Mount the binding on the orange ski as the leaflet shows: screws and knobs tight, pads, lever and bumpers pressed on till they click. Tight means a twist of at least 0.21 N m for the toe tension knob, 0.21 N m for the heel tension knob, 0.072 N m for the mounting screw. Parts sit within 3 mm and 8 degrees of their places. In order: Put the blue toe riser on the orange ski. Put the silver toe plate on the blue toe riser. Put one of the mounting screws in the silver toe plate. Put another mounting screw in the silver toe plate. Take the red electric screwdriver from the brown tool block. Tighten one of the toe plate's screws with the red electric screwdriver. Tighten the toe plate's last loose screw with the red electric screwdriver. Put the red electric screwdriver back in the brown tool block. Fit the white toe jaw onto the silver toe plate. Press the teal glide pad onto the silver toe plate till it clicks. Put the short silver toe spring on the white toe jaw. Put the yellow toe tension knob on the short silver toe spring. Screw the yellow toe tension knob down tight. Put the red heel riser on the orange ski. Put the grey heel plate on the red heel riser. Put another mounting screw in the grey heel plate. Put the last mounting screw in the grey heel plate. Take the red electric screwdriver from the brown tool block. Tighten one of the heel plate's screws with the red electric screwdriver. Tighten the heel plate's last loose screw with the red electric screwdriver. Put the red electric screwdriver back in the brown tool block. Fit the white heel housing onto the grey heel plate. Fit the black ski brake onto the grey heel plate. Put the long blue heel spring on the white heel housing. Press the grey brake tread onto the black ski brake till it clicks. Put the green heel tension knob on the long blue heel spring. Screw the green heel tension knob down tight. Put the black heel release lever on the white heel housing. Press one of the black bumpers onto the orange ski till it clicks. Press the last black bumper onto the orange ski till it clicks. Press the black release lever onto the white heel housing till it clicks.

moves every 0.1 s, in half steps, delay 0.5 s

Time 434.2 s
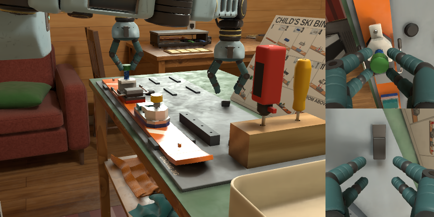C518 R547561493500600500599500487038t519473631i519527631m481527631r481473631e501501435 L473551524500600501593500536020t519518631i519482631m481482631r481518631e424510589

L499502504498358499500t500494500i500505500m500505500r500496500e544510474
L498504506498398499500t500494500i500505500m500505500r500496500
L496504505498456499500t500494500i500505500m500505500r500496500
L496504505500532500500t500494500i500503500m500505500r500496500
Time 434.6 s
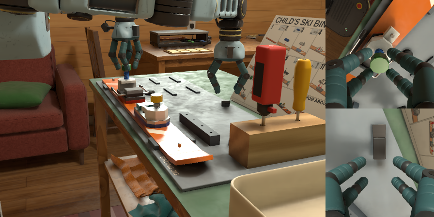C518 R547561493500600500599500487038t519473631i519527631m481527631r481473631e501501435 L473551524500600500535500594020t519518631i519482631m481482631r481518631e424512588

L497504503500592500500t500499500i500500499m500505500r500496501
L499504504500630500500i500499499m500501499r500495500
L499502504499648502500t500491496i500514494m500513494r500488495
L497502503500654500500t500479489i500531483m500527483r500473483
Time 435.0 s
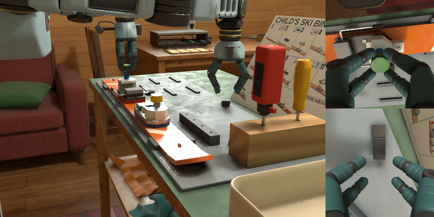C518 R547561493500600500599500487038t519473631i519527631m481527631r481473631e501501435 L473551524500600500471500596009t519512631i519487631m481487631r481514631e423513588

L497502503500656500500t499471480i500542468m500539468r500463469
L497500503498656499500t499473480i500540467m500538467r500463468
L498498506498656499500t498477483i500538468m500534470r500465471
L498498506498656499500
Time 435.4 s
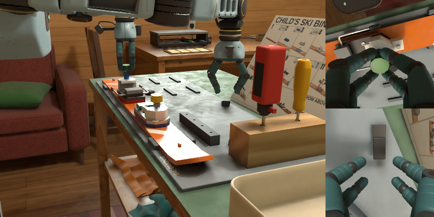C518 R547561493500600500599500487038t519473631i519527631m481527631r481473631e501501435 L473551524500600500501500600004t519508631i519488631m481492631r481510631e423512588

L498500506500656500500t497479485r500465470
L498500506500656500500m500532471r500464469
L498500506500656500500i500540466
L498500506498656499500
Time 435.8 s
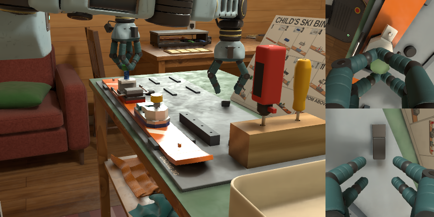C518 R547561493500600500599500487038t519473631i519527631m481527631r481473631e501501435 L473551524500600500574500567000t521499627i519494630m481499628r481505629e423510588

L500500506498656499500
L500500506498658499500i500541465m500530473
L501500504498658499500
L501500504498658499500r500462467
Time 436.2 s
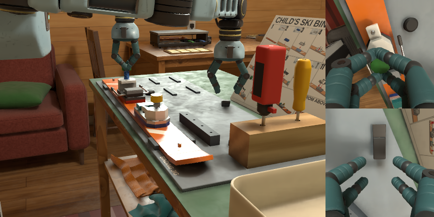C518 R547561493500600500599500487038t519473631i519527631m481527631r481473631e501501435 L472551524499600500600501490000t521499627i519492631m481501627r481506630e424509589

L499500504498656499500
L499500502498656499500
L499500502498656499500
L499500502500656500500r500460466e548486479
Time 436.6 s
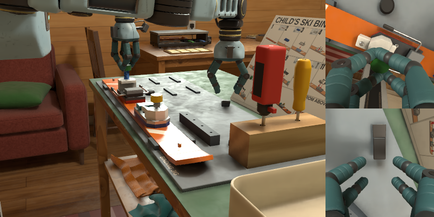C518 R547561493500600500599500487038t519473631i519527631m481527631r481473631e501501435 L472551524500600501559501420000t521499627i519491631m481502626r481507630e424507589

L499500502500656500500
L498500501500658500500
L498500501500658500500
L498500501499658502500
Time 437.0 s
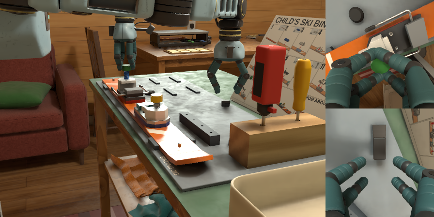C518 R547561493500600500599500487038t519473631i519527631m481527631r481473631e501501435 L472551524500600500480500402000t521499627i519492631m481502626r481509631e423506589

L498500501499656502500t498480486i500540466m500528475r500461467
L495500503499656502500t498490494i500529480m500517488r500472481
L495500503500642500500t498508502i500506495m500495501r500494495
L495500503500602500500t498520505i500490500m500481505r500508500
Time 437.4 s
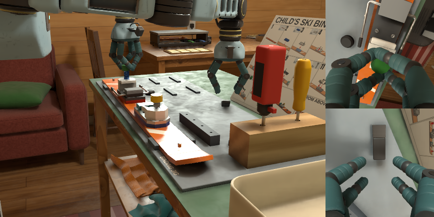C518 R547561493500600500599500487038t519473631i519527631m481527631r481473631e501501435 L473551524500600500409500459000t521499627i519491631m481502626r481509631e424504590

Li500490500m500478505r500510501
Lt498518504i500488502m500478505r500512502
Lt498509501i500492501m500484502
Lt499502500i500497500m500496501r500503500
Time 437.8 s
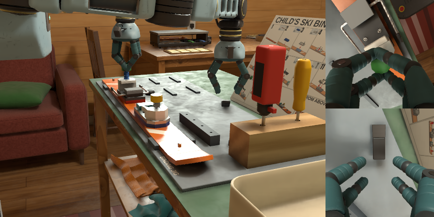C518 R547561493500600500599500487038t519473631i519527631m481527631r481473631e501501435 L473551524500600500405500530000t521498626i519493631m481502626r481510631e424503590

Lm500502500r500501500
L499502504498486499500t500498500i500501500m500505500r500499500
L497502503498442499500
L497502503498396499500t500499500
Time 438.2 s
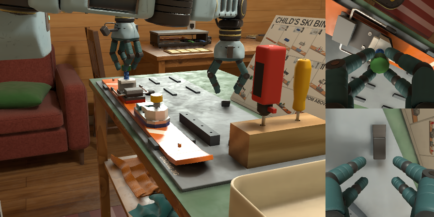C518 R547561493500600500599500487038t519473631i519527631m481527631r481473631e501501435 L472551524500600500426500568016t519517631i519484631m481484631r481516631e424503590

L496502505500362500500
L498504506500346500500
L499502504500340500500e544506478
L499502504500338500500
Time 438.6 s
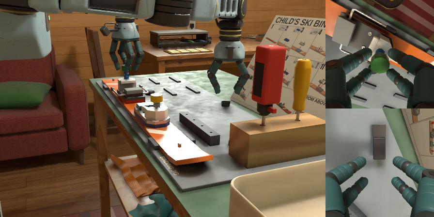C518 R547561493500600500599500487038t519473631i519527631m481527631r481473631e501501435 L473551524500600500426500568021t518519631i519481631m481480631r481519631e424503590

L497502503500336500500
L497504503500336500500
L497504503498336499500
L497502503499336498500
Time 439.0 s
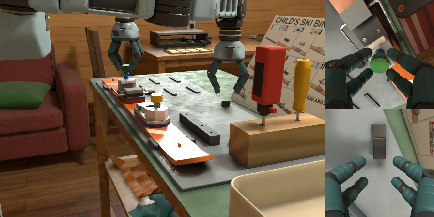C518 R547561493500600500599500487038t519473631i519527631m481527631r481473631e501501435 L473551524500600500401500512020t518518631i519482631m481482631r481518631e424504590

L499502504501336498500
L497502503500336500500e544506478
L497504503500336500500
L497502503500336500500
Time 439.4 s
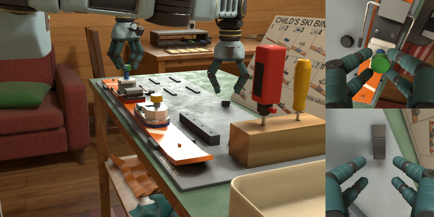C518 R547561493500600500599500487038t519473631i519527631m481527631r481473631e501501435 L473551524499600500435500424020t518518631i519482631m481482631r481518631e424505589

L497502503500338500500
L499502504500338500500
L499504504500336500500
L497504503500336500500
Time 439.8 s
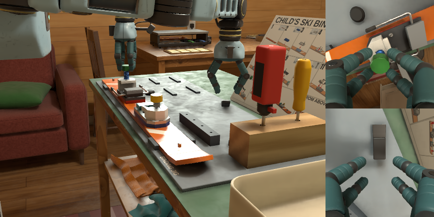C518 R547561493500600500599500487038t519473631i519527631m481527631r481473631e501501435 L473551524500600500506500400020t518518631i519482631m481482631r481518631e424506589

L497504503500336500500
L497502503500336500500
L497504503500336500500
L499502504500336500500
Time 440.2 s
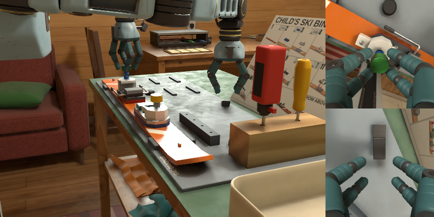C518 R547561493500600500599500487038t519473631i519527631m481527631r481473631e501501435 L473551524500600500580500440020t518518631i519482631m481482631r481518631e424507589

L499504504498336499500
L497504503498336499500t500495500i500505500m500506500r500495500
L497504503498336499500e544512472
L497504503500352500500t500495500i500505500m500506500r500495500
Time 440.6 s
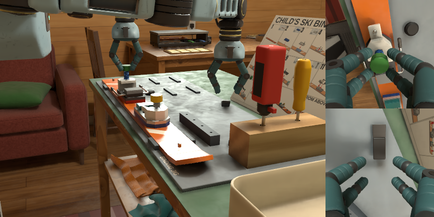C518 R547561493500600500599500487038t519473631i519527631m481527631r481473631e501501435 L473551524500600500597500523020t518518631i519482631m481482631r481518631e424509589

L499502504500396500500t500495500i500505500m500506500r500495500
L499502504500456500500t500495500i500505500m500506500r500495500
L499502504498532499500t500494500i500505500m500506500r500495500
L497504503498596499500t500494500i500506500m500506500r500495500
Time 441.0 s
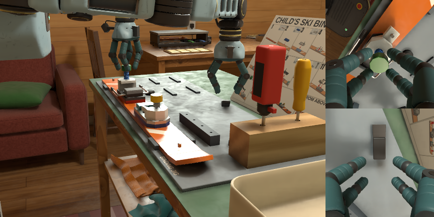C518 R547561493500600500599500487038t519473631i519527631m481527631r481473631e501501435 L473551524500600500534500594016t518516631i519483631m481484632r481516631e423512588

L498504506498636499500t500494500i500506500r500495500
L499504504500654500500t500497498i500504498m500504498r500497498
L499504504500660500500t500486492i500522488m500522487r500479488
L497504503500662500500t499476484i500536474m500536473r500466475
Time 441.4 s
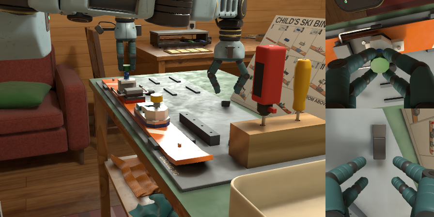C518 R547561493500600500599500487038t519473631i519527631m481527631r481473631e501501435 L473551524500600500483499599007t518511631i519488631m481490632r481511631e424512588

L496502505500664500500t499471479i500542464m500541463r500460465
L498500506500664500500t499475482i500539466m500538466r500463468
L498498506500664500500t498478484i500539466
L498498506498664499500t498479485
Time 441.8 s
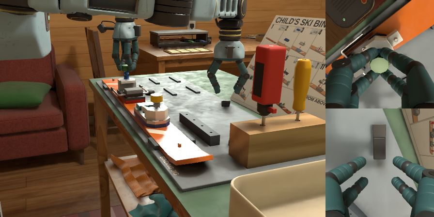C518 R547561493500600500599500487038t519473631i519527631m481527631r481473631e501501435 L473551524500600500540500592001t519507632i519490633m481493632r481508632e423511588

L498498506498664499500
L498500506498664499500
L498500506498662499500i500540465
L498500506498662499500
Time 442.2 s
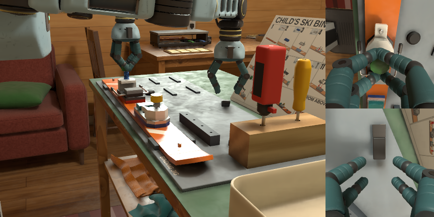C518 R547561493500600500599500487038t519473631i519527631m481527631r481473631e501501435 L473552524500600500596500528000t520500627i519494630m481499629r481504629e424510589

L498500506498664499500e546484480
L498500506500664500500i500541464
L498500506500664500500
L499500504498664499500r500463468
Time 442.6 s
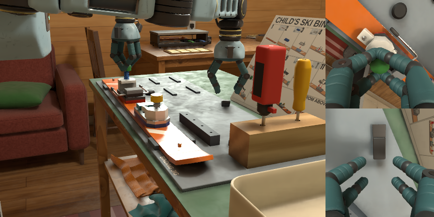C518 R547561493500600500599500487038t519473631i519527631m481527631r481473631e501501435 L472552524499600500583501444000t521500627i519493631m481498630r481504629e424508589

L501500504498664499500
L501500504498664499500
L499500504500664500500
L499500504500664500500
